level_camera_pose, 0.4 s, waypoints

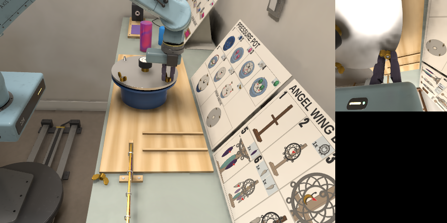R 42 411 724, 0 100 0, 100 0 0, 13. Base. Camera 549, 5 60 79, 100 -8 0
R510603431500600500600500500013 B500500500

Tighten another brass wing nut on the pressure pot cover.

R510603431500600500596500470000
